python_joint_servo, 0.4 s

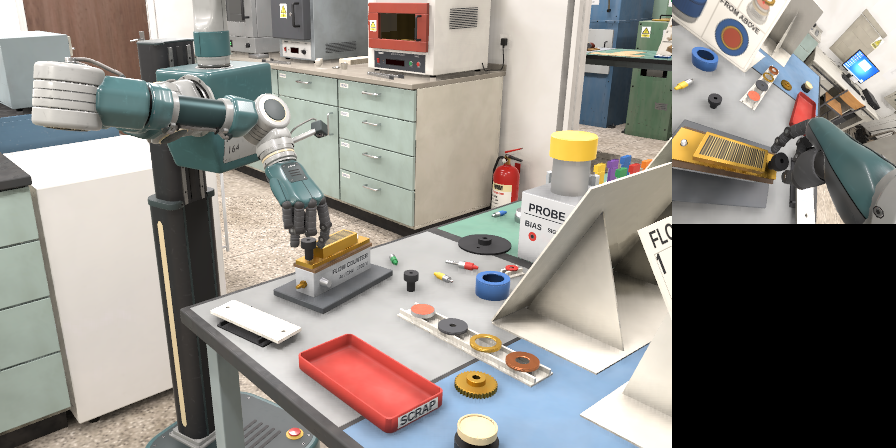R joints 124 62 -124 138 -121 80 -80, 437 -199 113, 0 0 -100, 93 -36 0, 5, tips -2 32 124, 32 61 125, 7 44 69, -10 41 62, -22 41 55. Torso joints 655. Base. Camera 1084 -1032 524, -54 77 -34, 82 57 -2
arm.servo_j([2.157, 1.088, -2.171, 2.417, -2.111, 1.405, -1.397])
arm.gripper.move(0.005)
arm.move_thumb(-0.002, 0.032, 0.124)
arm.move_index(0.032, 0.061, 0.125)
arm.move_middle(0.007, 0.044, 0.069)
arm.move_ring(-0.010, 0.041, 0.062)
arm.move_little(-0.022, 0.041, 0.055)
torso.move(0.655)
base.move(0.000, 0.000, 0.000)

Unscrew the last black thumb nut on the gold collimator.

arm.gripper.move(0.016)
arm.move_thumb(0.017, 0.026, 0.123)
arm.move_index(0.015, 0.067, 0.125)
